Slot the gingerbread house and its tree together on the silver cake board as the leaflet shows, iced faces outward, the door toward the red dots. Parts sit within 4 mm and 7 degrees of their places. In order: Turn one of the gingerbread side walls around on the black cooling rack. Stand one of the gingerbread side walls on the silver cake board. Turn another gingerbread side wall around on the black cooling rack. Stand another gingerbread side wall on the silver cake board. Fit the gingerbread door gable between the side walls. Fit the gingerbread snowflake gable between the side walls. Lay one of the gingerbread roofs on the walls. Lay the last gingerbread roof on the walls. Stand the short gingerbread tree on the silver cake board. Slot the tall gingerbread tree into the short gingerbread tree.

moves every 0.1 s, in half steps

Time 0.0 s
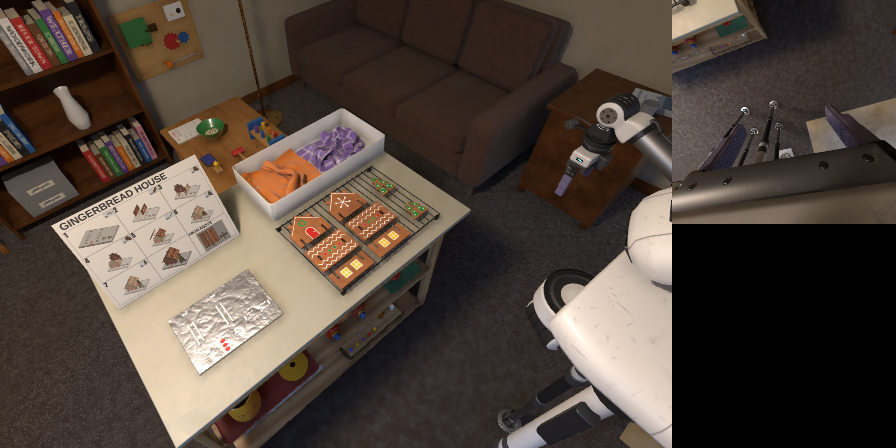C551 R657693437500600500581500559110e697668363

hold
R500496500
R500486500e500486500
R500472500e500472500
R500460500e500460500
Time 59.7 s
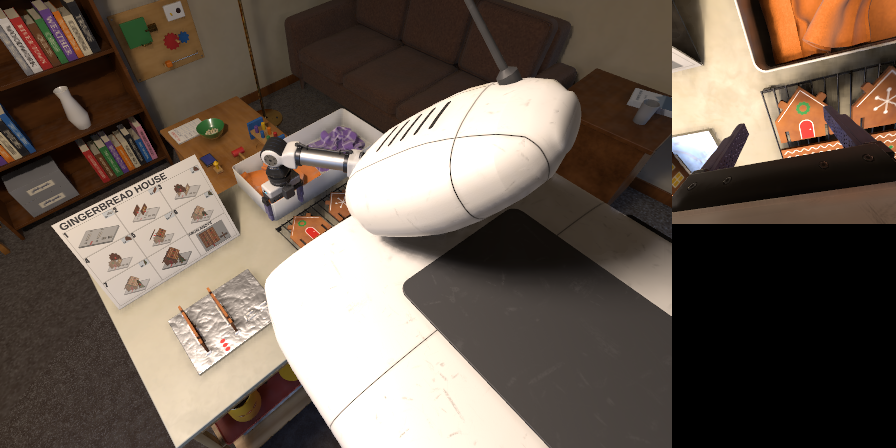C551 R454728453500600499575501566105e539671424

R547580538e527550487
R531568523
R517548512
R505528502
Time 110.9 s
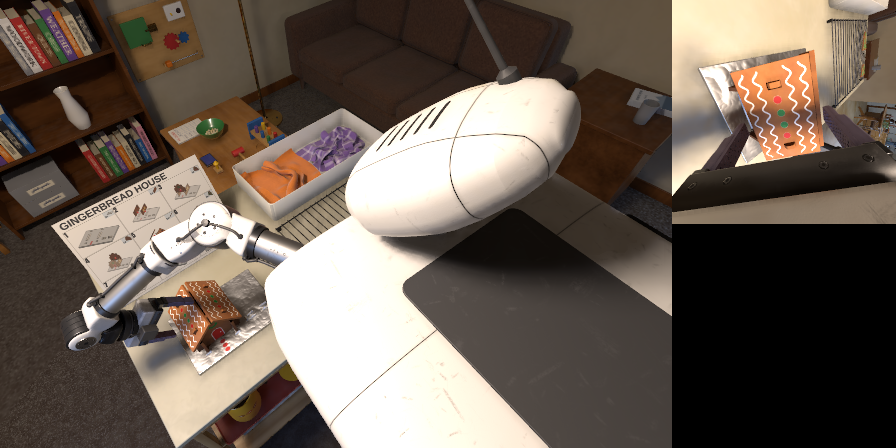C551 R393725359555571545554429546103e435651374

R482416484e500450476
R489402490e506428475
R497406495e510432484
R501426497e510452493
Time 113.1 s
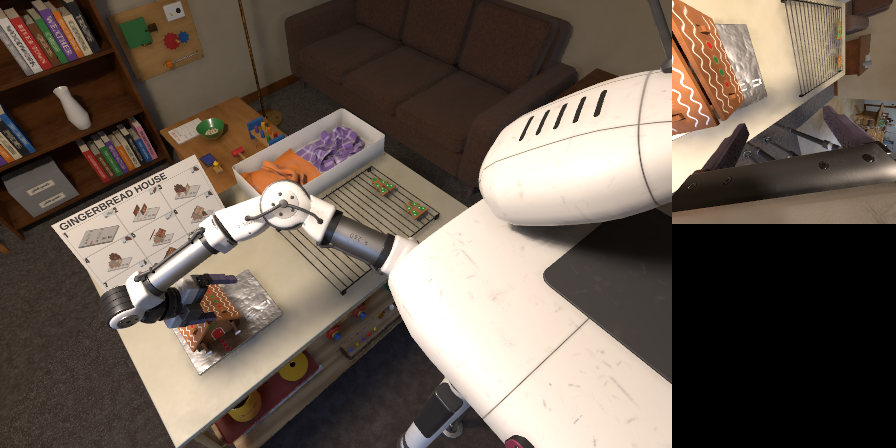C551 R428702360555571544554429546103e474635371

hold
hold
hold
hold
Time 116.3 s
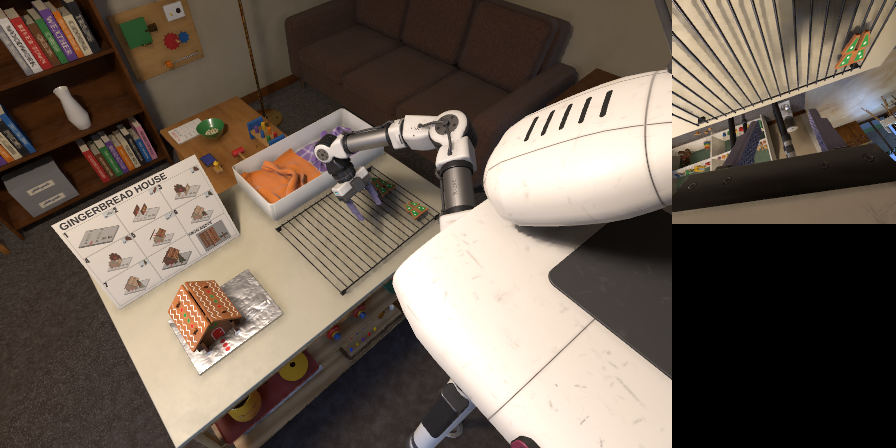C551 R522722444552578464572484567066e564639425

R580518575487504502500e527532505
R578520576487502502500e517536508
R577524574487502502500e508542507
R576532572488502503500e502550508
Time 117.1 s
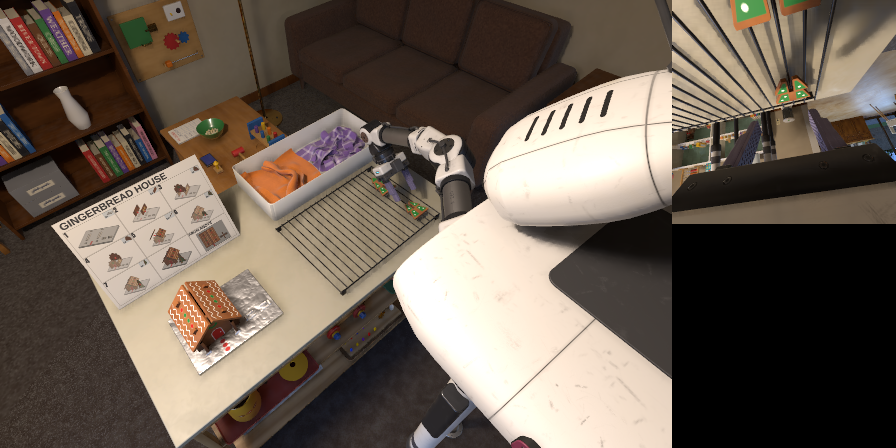C551 R553735471547571447575499566066e566660428

R518548514
R503530505
hold
hold
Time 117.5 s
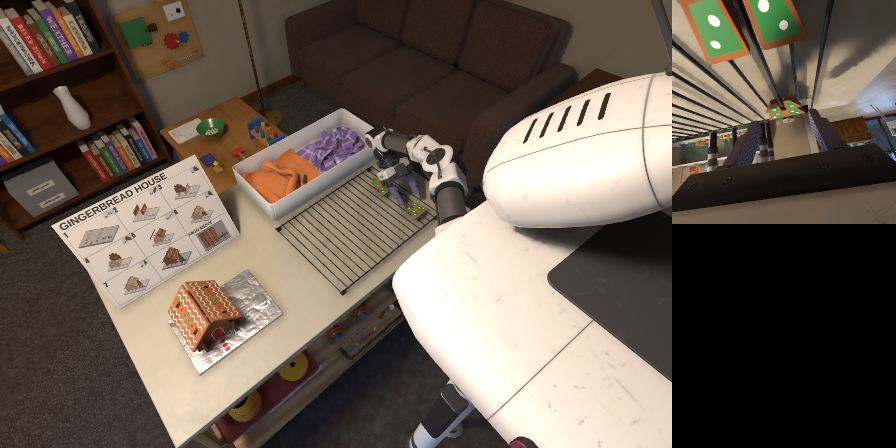C551 R556742473546570446575500566066e564666428

R499500498
hold
hold
hold
R507514492
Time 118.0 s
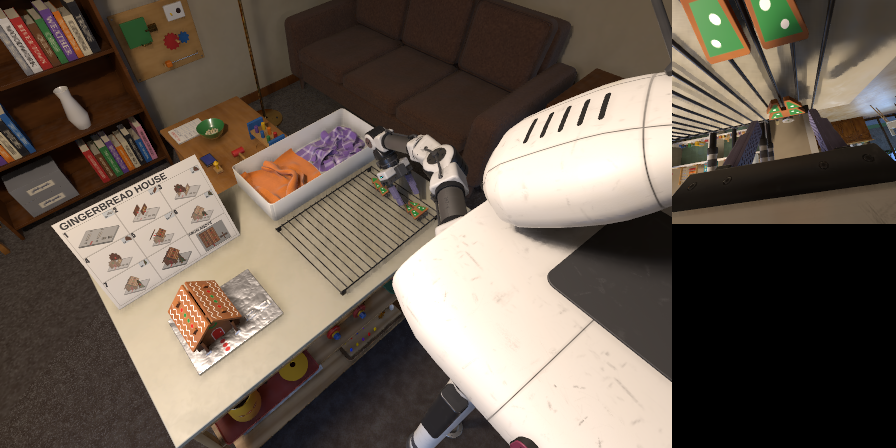C551 R556742472547571447575500566066e564666428

R515526484
R519532480
R517530481
R516526482
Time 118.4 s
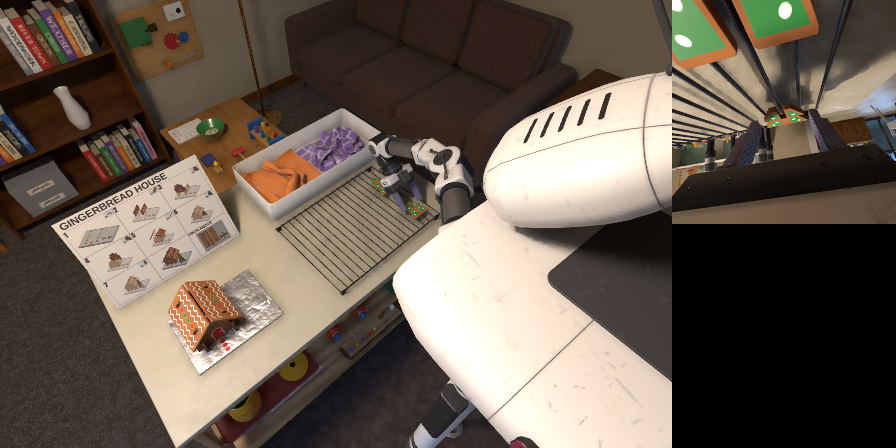C551 R559747469547571447575500566066e569667428

R513522485
R509512491
hold
hold
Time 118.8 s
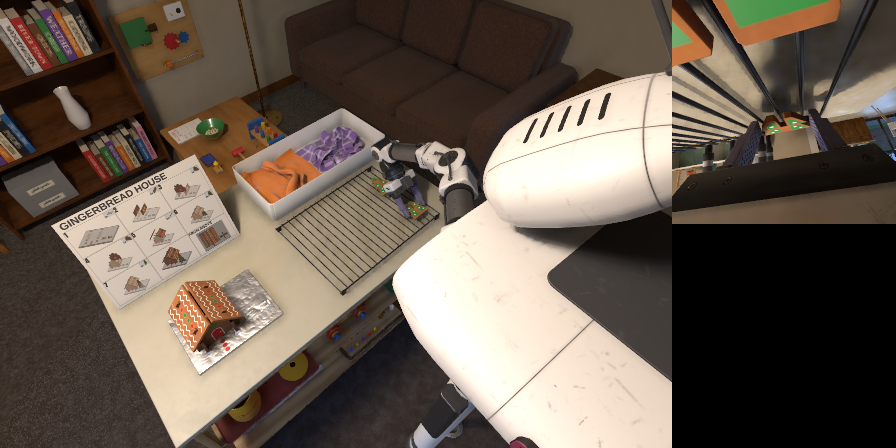C551 R561750467547571447575500566066e571668427

R500500500500500500490
hold
hold
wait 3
R498496501
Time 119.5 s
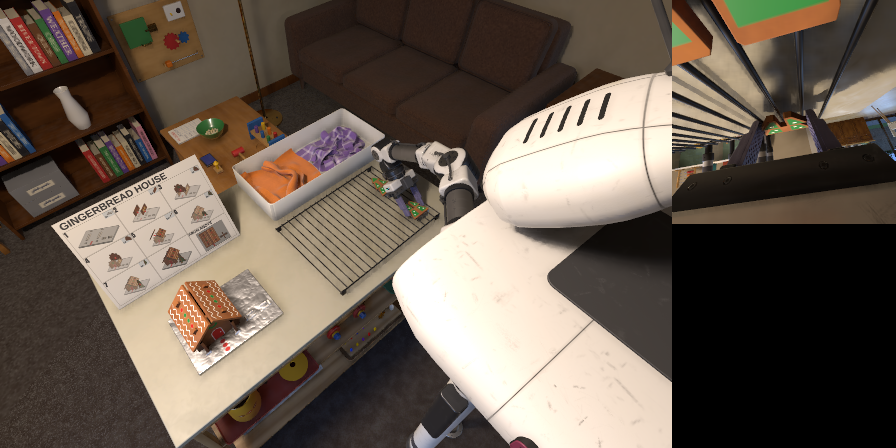C551 R561750467547571447575500566059e571668427

R499478503
R499460503e506466499
R500452500
R499456498
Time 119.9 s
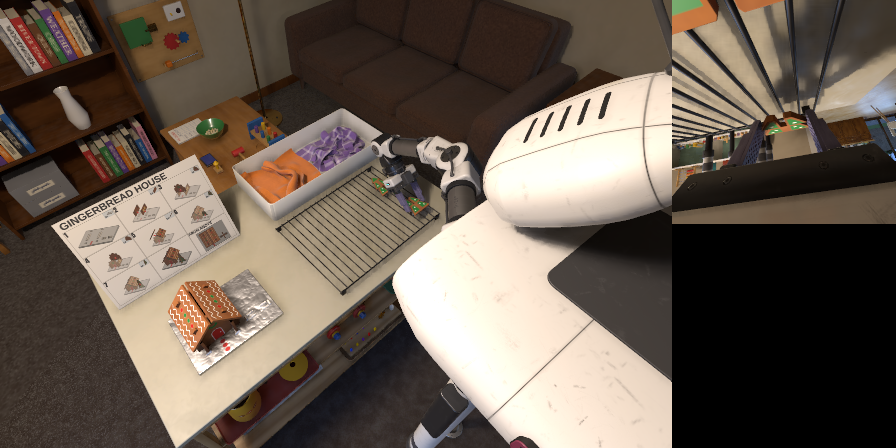C551 R561745467547571447575500566059e572663427

R501474497
hold
hold
hold
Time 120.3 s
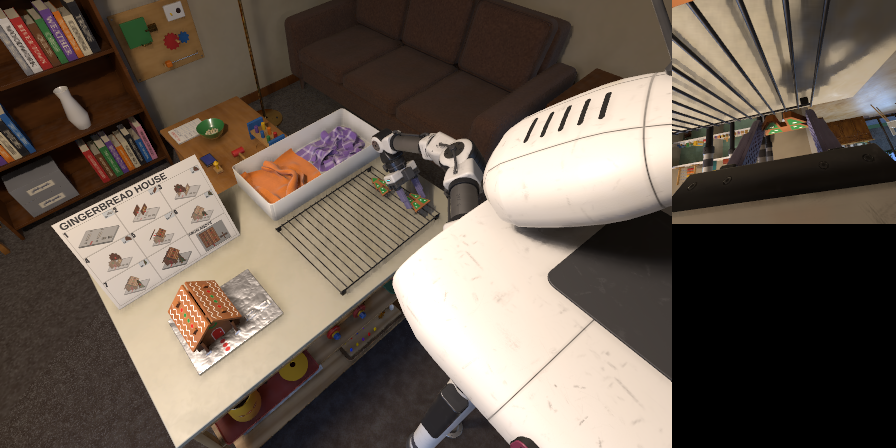C551 R561741467547571447575500566059e573660427

R481496487504500505500
R460494468509500509500
R438488449515500513500e536452487
R425486436518500516500e537446485
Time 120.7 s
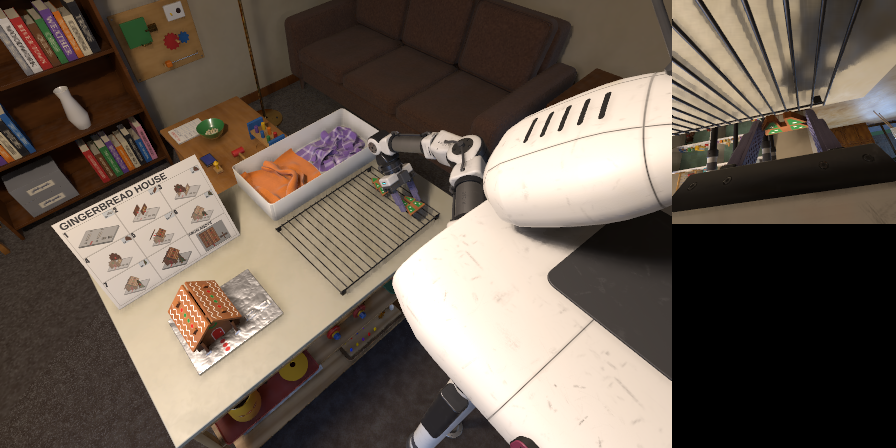C551 R554740461543576451575500566059e578656425

R417486427519502517500e538446482
R417486422520502519500e536454483
R417486422520502519500e530460484
R415486423520500519500e520466486
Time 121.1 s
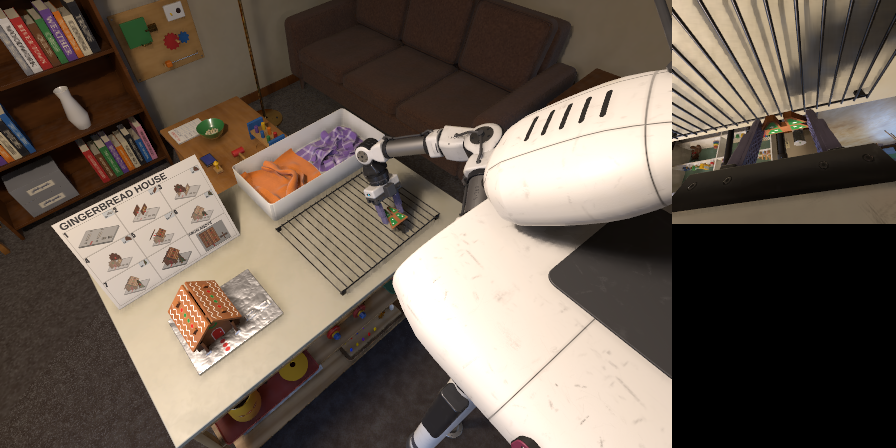C551 R537737447533587463575499566059e584646422

R413488424520502519500e510470489
R411492425521502521500e503472492
R409494426521502521500e494476496
R408494426521500521500e485480501
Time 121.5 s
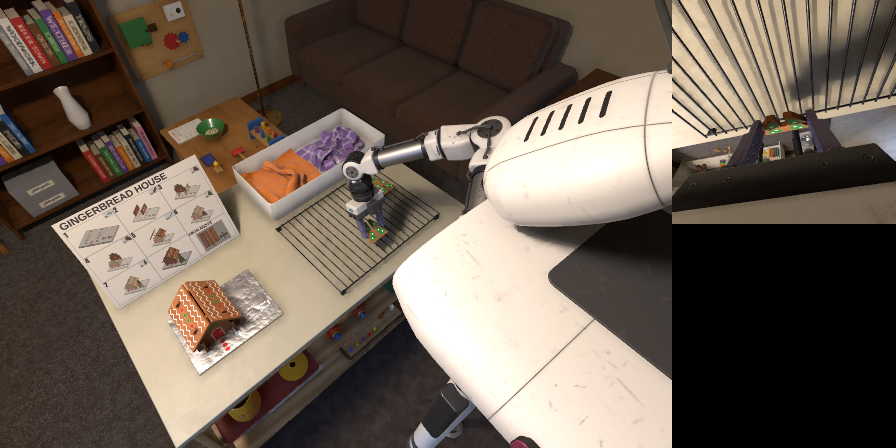C551 R520735431521595476576500565059e585640420

R408494426521500521500e475482503
R409494424521500521500e471488505
R411494425523500520500e473512513
R412496427524502522500e467518515
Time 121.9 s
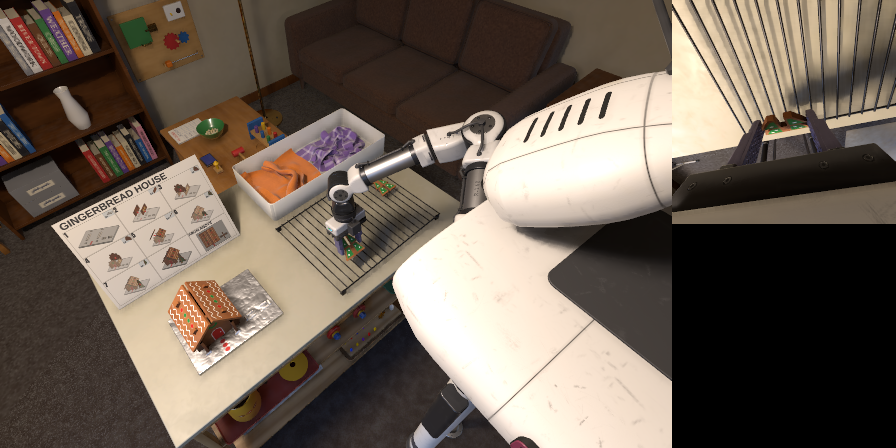C551 R502734416508599492576499565059e579638422

R410496427525502524500e450508515
R410498427525500524500e427496515
R408498428526500523500e411496513
R408498431526500523500e397502511
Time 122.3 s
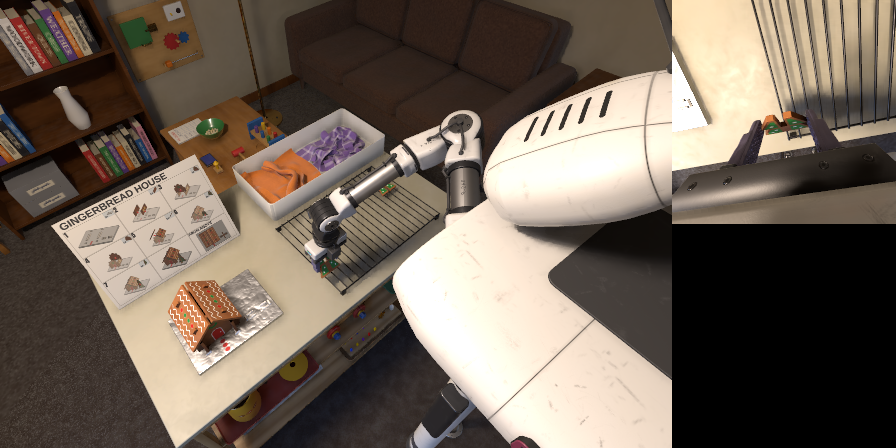C551 R483733402492599510576500565059e566639425

R405500434527500525500e386510507
R404500437528500527500e377516501
R404502437531502527500e366526493
R402504438533502528500e356534482
